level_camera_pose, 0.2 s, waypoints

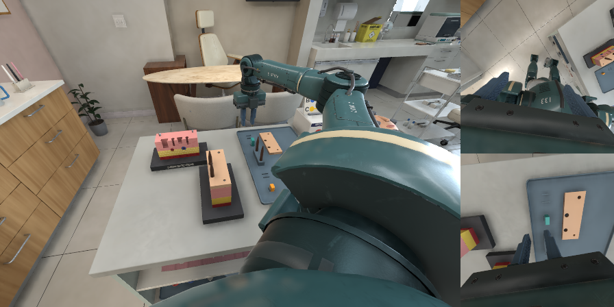R 70 368 638, 0 100 0, 95 0 31, 28. L -260 -12 -48, 0 100 0, 62 0 79, 110. Base. Head -52 40. Camera 1375, 0 64 77, 100 0 0
R517592410500600500595500531028 L435497238500600500562500579110 B500500500 E500500

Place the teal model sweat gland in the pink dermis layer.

R524599411500600500598500518028
